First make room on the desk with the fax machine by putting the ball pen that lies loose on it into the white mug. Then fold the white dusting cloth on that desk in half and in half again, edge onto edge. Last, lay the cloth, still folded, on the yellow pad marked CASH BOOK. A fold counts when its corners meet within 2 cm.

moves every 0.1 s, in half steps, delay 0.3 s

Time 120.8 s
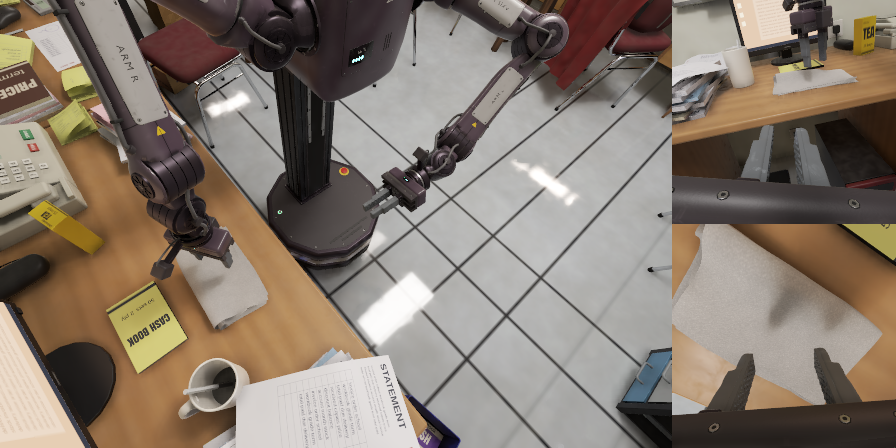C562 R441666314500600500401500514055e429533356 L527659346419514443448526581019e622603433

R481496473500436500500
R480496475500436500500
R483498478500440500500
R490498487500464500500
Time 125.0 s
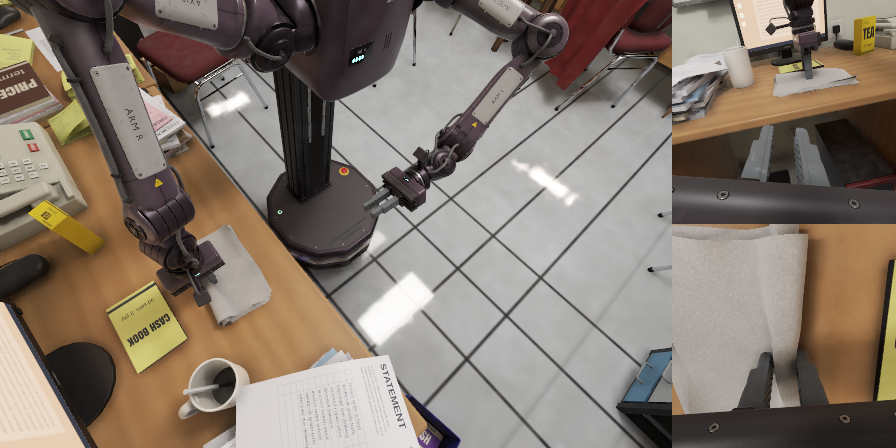C562 R436678305500600500424500435017e433542343 L527659346419514443448526581019e622603433

R501500501
hold
R500500503500500500495
R500500503500500500490
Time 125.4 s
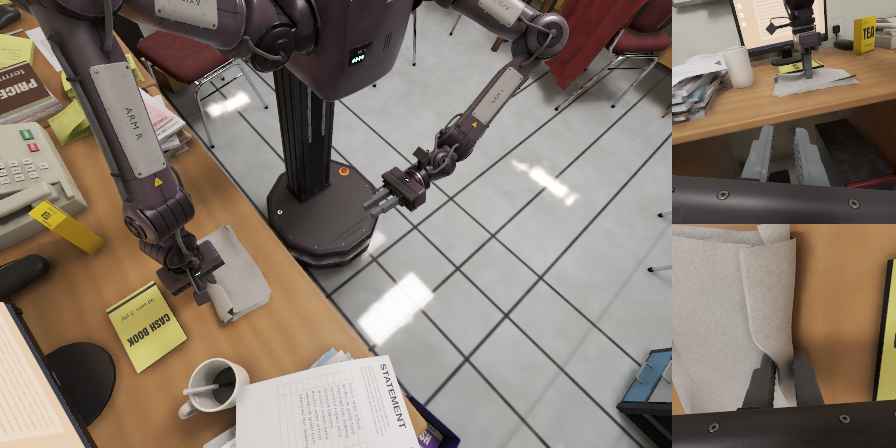C562 R436678305499600500424499435016e433542343 L527659346419514443448526581019e622603433

R501498504
R504498504500500500494
R504500504500500500495
R503500506500500500495
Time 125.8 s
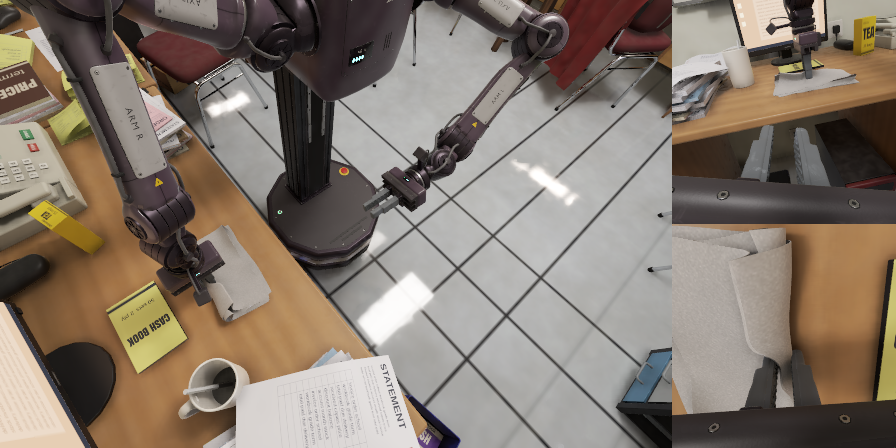C562 R436678305499600500424499435011e433541344 L527659346419514443448526581019e622603433

R503498506
R500494503
R496482499499500501500
R490470493496500504500
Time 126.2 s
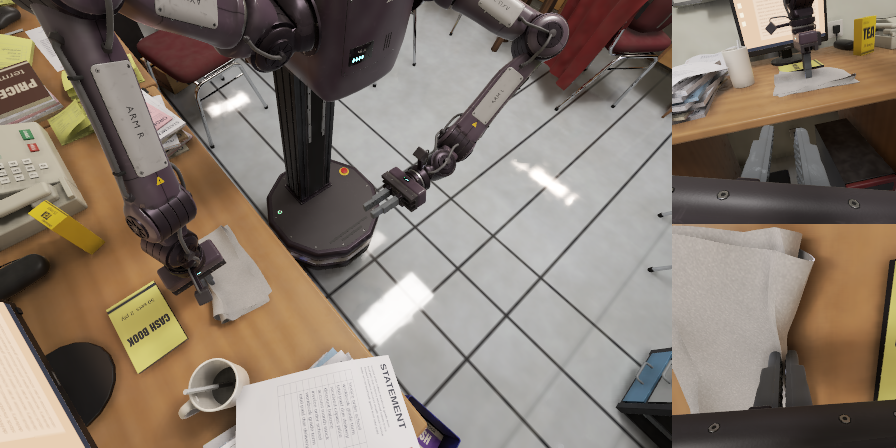C562 R437678306499600500424499435003e433541344 L527659346419514443448526581019e622603433

R483462489494500506500
R479462485493500507500
R477466480493500507500
R477474483493500507500
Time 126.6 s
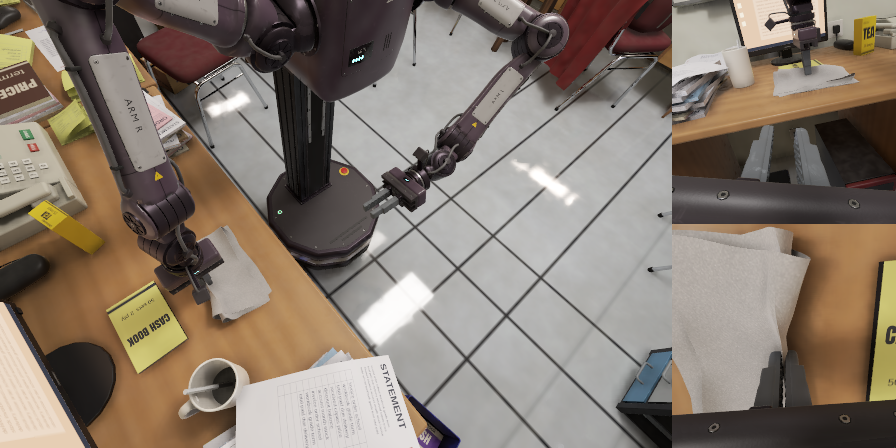C562 R436674305497600498424497435002e434537346 L527659346419514443448526581019e622603433

R486484492e497498506
R496494499497500503500
hold
hold
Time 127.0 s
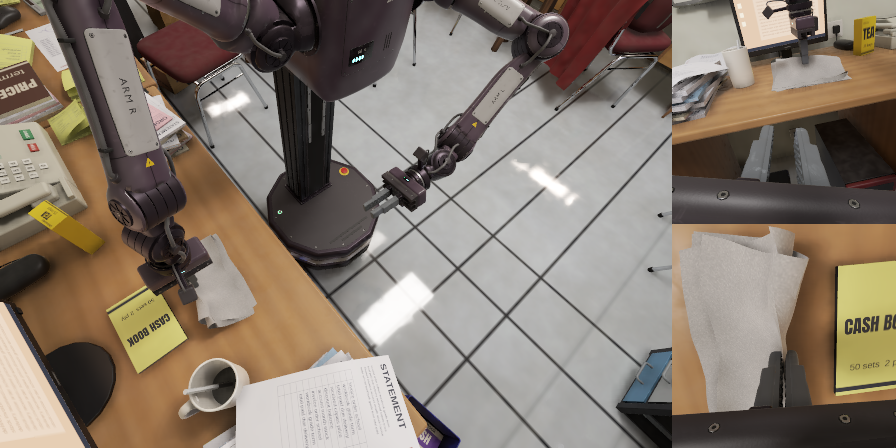C562 R431667301492599494424490436002e435534349 L527659346419514443448526581019e622603433

hold
R482498490499498501500
R462498476497496503500
R453500468497494503500
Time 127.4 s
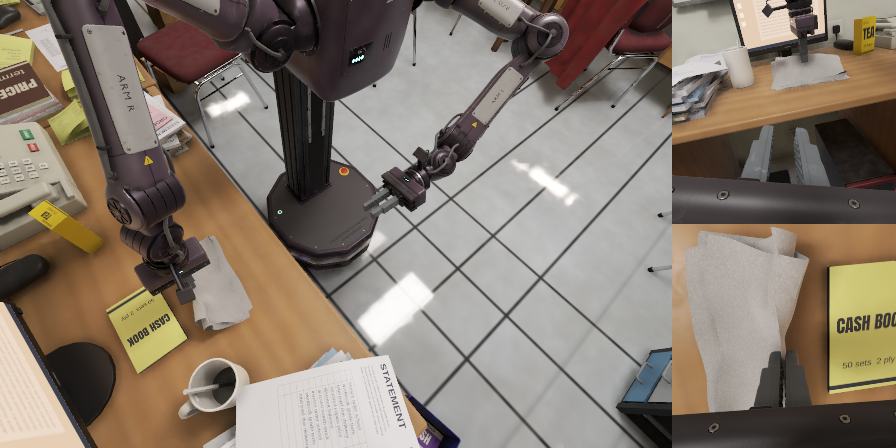C562 R431667300492599493424489436002e435534349 L527659346419514443448526581019e622603433

R450502465497492503500
R447500465496492504500
R447500465496492504500
R450502468496494504500
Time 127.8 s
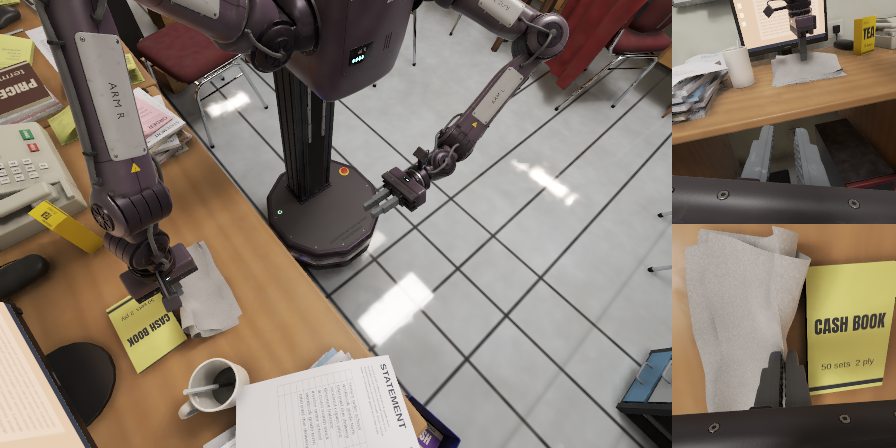C562 R421668293490599491427487433002e434537347 L527659346419514443448526581019e622603433

R454504469497496503500
R463510475497496503500
R470514479
R474514483
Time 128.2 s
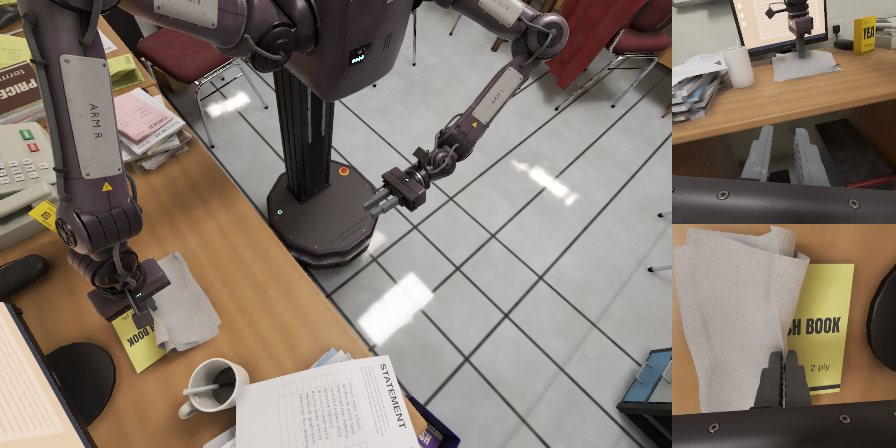C562 R411668287488599488430483430002e432542344 L527659346419514443448526581019e622603433

R477514486
R480516489
R482516490
R489508494
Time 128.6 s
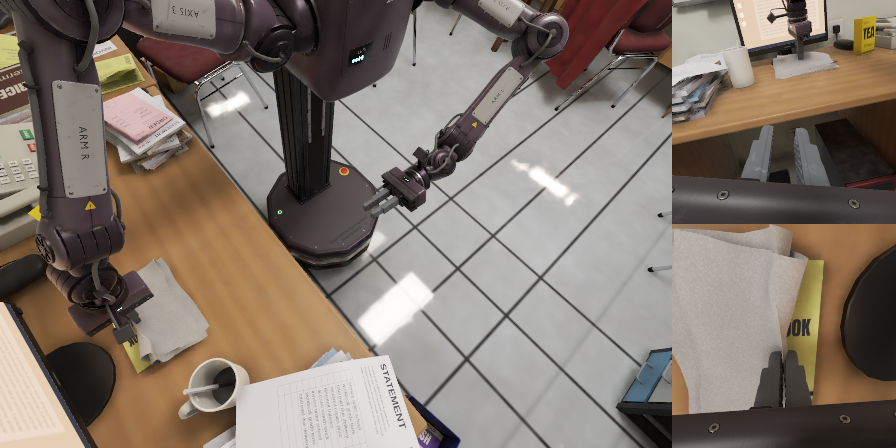C562 R404672282487598488432482429002e430547341 L527659346419514443448526581019e622603433

hold
hold
hold
hold
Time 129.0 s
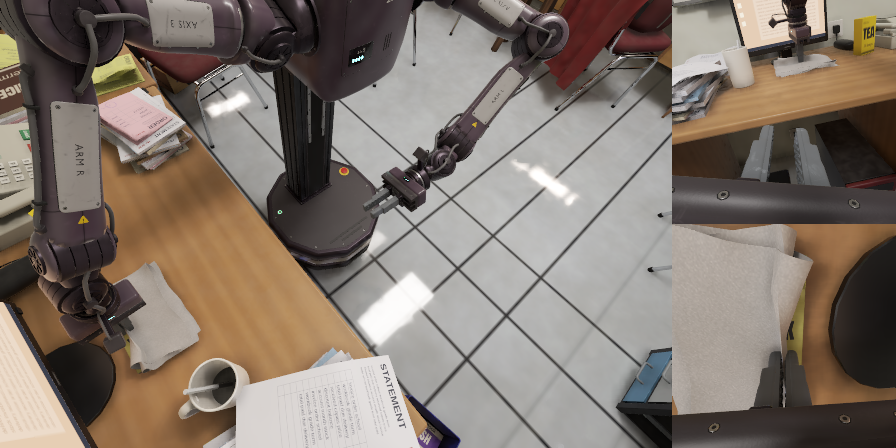C562 R401675279487598488432482429002e429550339 L527659346419514443448526581019e622603433

R500498503499500499533
R500496503
R500494503500500500500
hold
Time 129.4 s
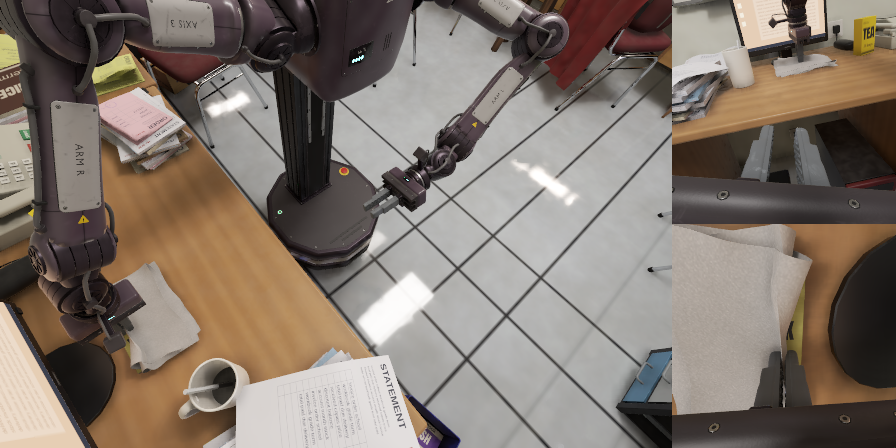C562 R401675279488598487432482429002e429550340 L527659346419514443448526581019e622603433

R500494503
R500490503
R501474504
R507458504
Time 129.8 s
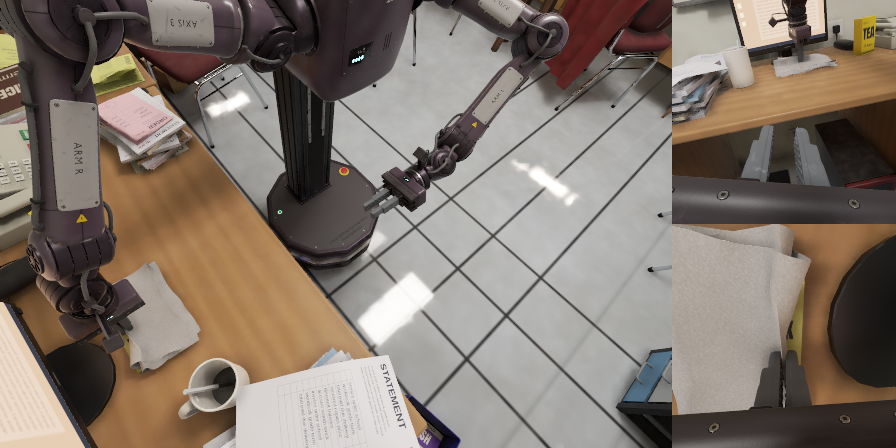C562 R401674280488598487432482429002e429550340 L527659346419514443448526581019e622603433

R523448500503502497500
R542450497507506493500
R564464490511508489500
R576478485514510486500
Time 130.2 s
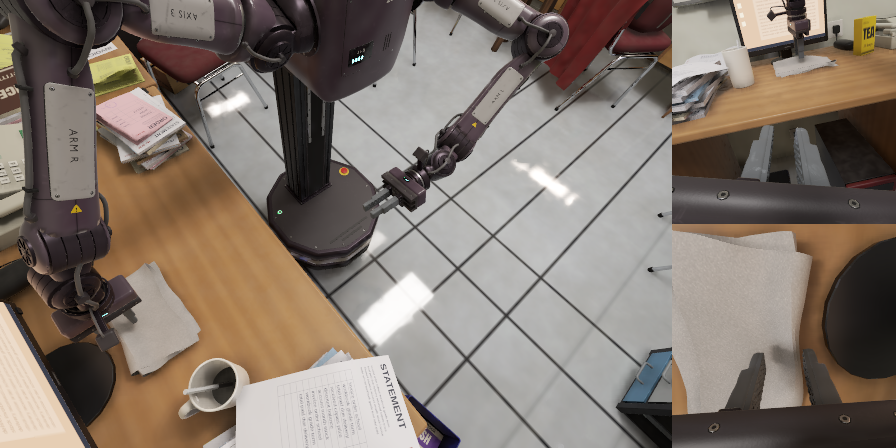C562 R403667280488599488431483430035e431545342 L527659346419514443448526581019e622603433

R571486485513512487500
R556490491510510490500
R533492498
hold
